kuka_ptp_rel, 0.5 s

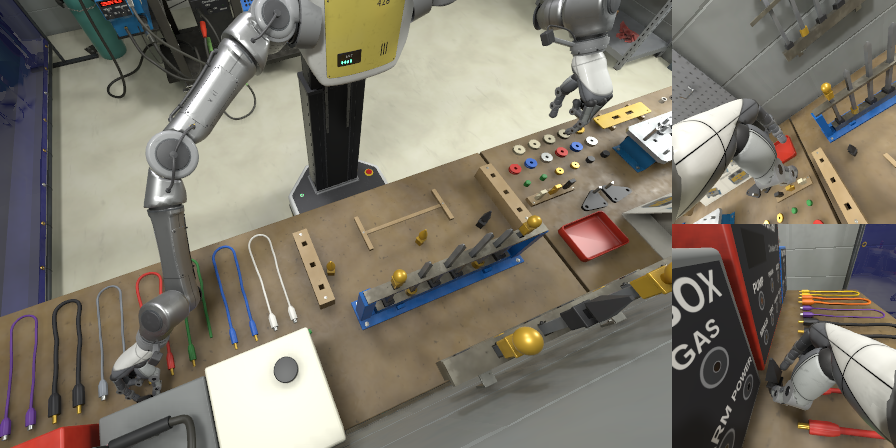R joints 49 65 -92 47 41 -35 155, 690 -803 850, 58 -11 -81, -19 -98 0, 16, tips 15 27 134, 16 73 136, 7 47 80, -11 43 71. L joints 102 98 -101 141 63 -58 75, 540 328 1147, 1 0 -100, -100 0 -1, 25, tips 14 -22 134, 16 -80 135, 7 -47 80, -11 -43 71. Torso joints 763. Base. Camera 879 -390 1727, -44 18 -88, 38 92 0

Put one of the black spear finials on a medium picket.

R: PTP_REL {A1 0.06, A2 -1.95, A3 -0.16, A4 -3.38, A5 1.81, A6 1.13, A7 -1.95}
R: GRIP(3.1)
R: SET_thumb({thumb_x 1.0, thumb_y 8.4, thumb_z 0.8})
R: SET_index({index_x 1.2, index_y -8.1, index_z 0.2})
L: GRIP(25.1)
